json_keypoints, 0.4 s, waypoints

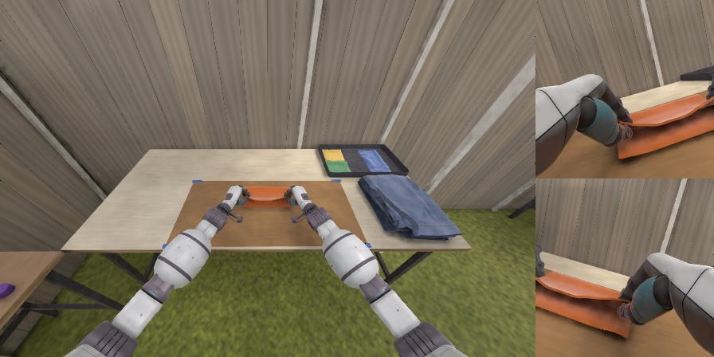R 763 -107 839, 54 39 -74, 81 0 59, 0, tips 20 48 153, 30 65 155, 6 64 153. L 763 113 841, 55 -39 -74, -81 -1 -59, 0, tips 21 -48 153, 30 -66 155, 6 -68 152. Base. Head 0 42. Camera 120 0 1549, 74 0 -67, 0 -100 0
{"right": {"points": [697.7, -154.3, 927.8, 754.8, -107.3, 832.8, 771.0, -107.3, 844.6], "thumb": [20.3, 48.1, 153.3], "index": [29.5, 65.2, 155.5], "middle": [5.7, 64.5, 153.1]}, "left": {"points": [697.3, 159.4, 929.9, 754.8, 112.9, 834.8, 770.9, 113.1, 846.6], "thumb": [20.7, -48.0, 153.4], "index": [30.3, -66.3, 155.3], "middle": [5.7, -68.3, 152.2]}, "base": [0.0, 0.0, 0.000], "head": [-0.001, 0.732]}

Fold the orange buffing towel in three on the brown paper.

{"right": {"points": [685.0, -154.6, 930.4, 742.0, -107.6, 835.3, 758.2, -107.5, 847.1], "thumb": [22.5, 63.4, 148.1], "index": [28.8, 52.2, 150.4], "middle": [6.0, 62.6, 152.4]}, "left": {"points": [685.5, 159.9, 931.2, 742.7, 113.5, 835.9, 759.2, 113.7, 847.9], "thumb": [23.3, -62.7, 148.2], "index": [29.4, -55.3, 151.2], "middle": [5.7, -68.1, 152.1]}, "head": [-0.001, 0.731]}
